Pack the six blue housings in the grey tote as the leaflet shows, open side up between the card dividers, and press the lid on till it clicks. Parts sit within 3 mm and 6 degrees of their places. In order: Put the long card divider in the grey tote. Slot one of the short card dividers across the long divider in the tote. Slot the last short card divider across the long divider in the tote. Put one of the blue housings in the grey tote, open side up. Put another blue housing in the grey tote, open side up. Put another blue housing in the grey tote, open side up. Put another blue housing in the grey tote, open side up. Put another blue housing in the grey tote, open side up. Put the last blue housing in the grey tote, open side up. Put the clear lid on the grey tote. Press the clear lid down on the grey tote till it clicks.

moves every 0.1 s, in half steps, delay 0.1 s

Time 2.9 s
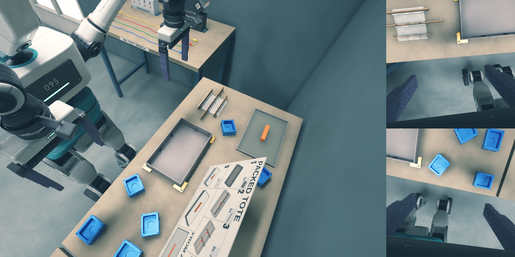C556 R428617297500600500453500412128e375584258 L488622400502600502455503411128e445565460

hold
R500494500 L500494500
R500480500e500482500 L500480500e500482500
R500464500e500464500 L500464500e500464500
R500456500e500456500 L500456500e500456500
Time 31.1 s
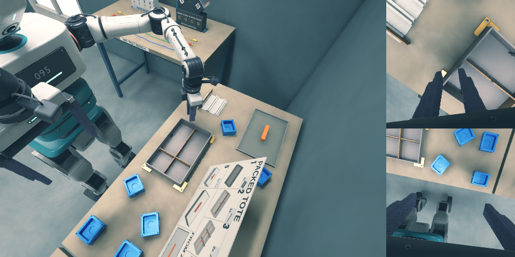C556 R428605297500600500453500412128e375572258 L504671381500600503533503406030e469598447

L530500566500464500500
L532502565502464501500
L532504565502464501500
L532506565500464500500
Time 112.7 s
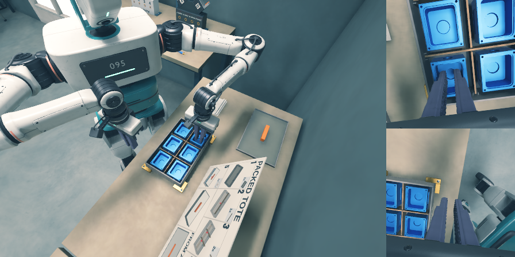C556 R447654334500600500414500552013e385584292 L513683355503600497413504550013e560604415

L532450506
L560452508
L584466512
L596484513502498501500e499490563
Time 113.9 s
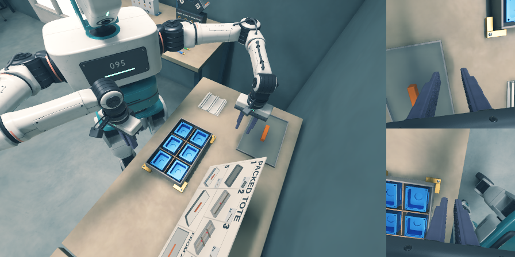C556 R447654334500600500414500552013e385584291 L564671362502600498412503548039e559601439

L597506511501498498500
L588512513
L570512511e503498490
L550510507e503496490
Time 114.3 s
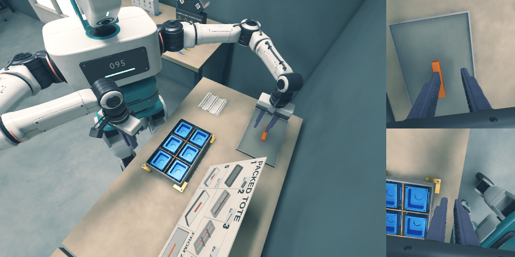C556 R447654334500600500414500552013e385584291 L585673365501600498412502547039e560601437

L527504502
L508502500
hold
R500500500 L500500500
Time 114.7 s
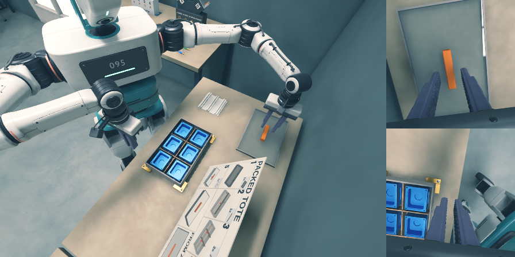C556 R447654334500600500414500552013e385583291 L592674366502600498412503547039e560601435

L500502500
L503516499
L504530499
L504536499
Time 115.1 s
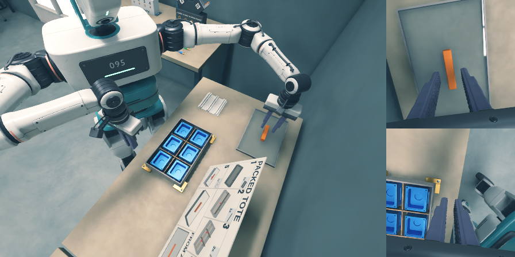C556 R447654334500600500414500552013e385583291 L592675366502600498412503547039e560601435

L500540500
L498540499
L501536498
L501522498
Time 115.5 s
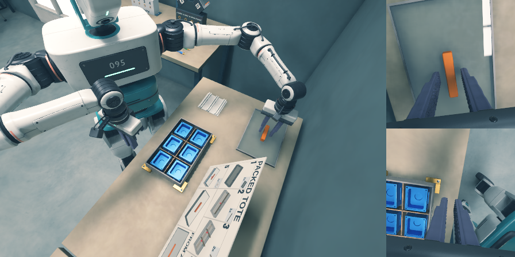C556 R447654334500600500414500552013e385583291 L592684366502600498412503547039e560603434

L500508500
hold
L500498500498498499460
hold
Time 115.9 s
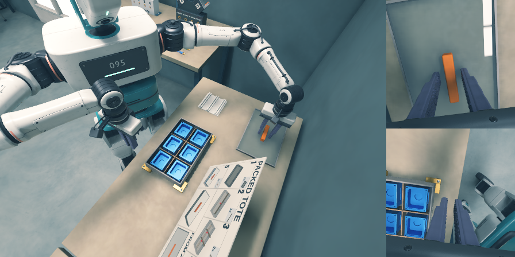C556 R447654334500600500414500552013e385583291 L592687366502600498412503547039e560604434

L502500501
hold
hold
hold
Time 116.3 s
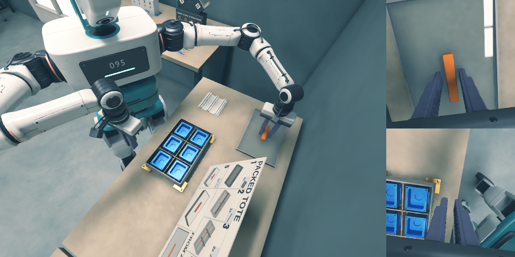C556 R447654334500600500414500552013e385583291 L592687366503600497411504546020e560604434

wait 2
L500496500
L500490500
L499470497
L497450497
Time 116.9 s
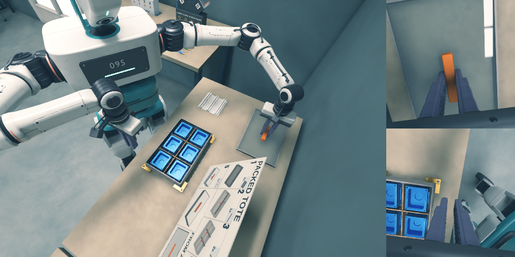C556 R448654334500600500414500552013e385583291 L592686366503600497411504546017e560604434

L486430498
L470422497
L442436497501502503500
L415458497501502503500
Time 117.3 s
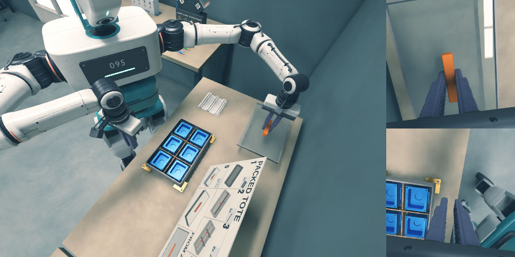C556 R448654334500600500414500552013e385583291 L589672365503600497411504546017e560601437

L399478500e495490524
L396488505
L395494507499502502500
L394496511
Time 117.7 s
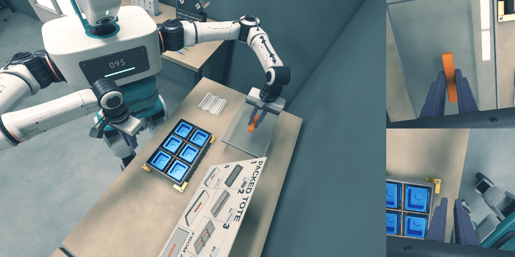C556 R447654334500600500414500552013e386583291 L569666365503600497412504547017e559599441

L395496515
L395496520
L395498520501502503500
L397500516
